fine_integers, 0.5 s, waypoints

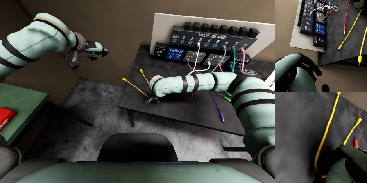R 371 -115 9, -29 -36 -89, 87 28 -40, 0, tips 14 30 92, 16 43 92, 5 38 53. L 501 188 223, 37 20 -91, -53 85 -3, 13, tips 14 -21 90, 14 -58 91, 6 -36 62. Base. Head 0 52. Camera 124 1 519, 52 0 -85, 0 -100 0
37104,-11540,936,-17148,-24874,7373,0,1437,3041,9172,1580,4344,9234,534,3768,5261,50070,18762,22296,-7606,26039,1239,1312,1423,-2143,9032,1425,-5786,9150,553,-3643,6199,0,0,0,10,9078

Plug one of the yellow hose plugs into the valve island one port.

37109,-11583,922,-17146,-24872,7373,21,1535,4065,8568,1778,3446,8631,533,3774,5260,52623,8448,7368,-11753,24478,1906,1297,1428,-2121,9033,1415,-5731,9138,553,-3684,6161,0,13,4,19,9078
